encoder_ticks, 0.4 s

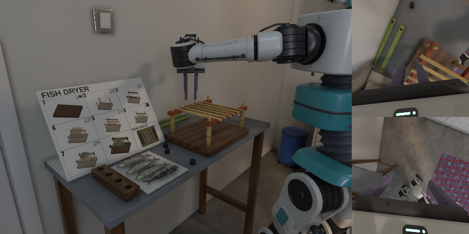R joints 101 67 -78 126 -73 105 -68, 340 -272 263, 0 0 -100, -77 -64 0, 128. L joints 78 57 -71 85 83 -99 7, 505 369 158, -1 -1 -100, -35 -94 1, 32. Torso joints 380. Base. Camera -530 732 412, 92 -25 -31, -27 -96 0
3199,2805,1164,3480,1220,3245,1276,128,2938,2693,1244,3021,2998,922,2127,32,380,0,0,2048

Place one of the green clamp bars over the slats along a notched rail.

3199,2805,1165,3479,1221,3246,1276,128,2945,2655,1209,2863,2976,970,1812,32,380,0,0,2048
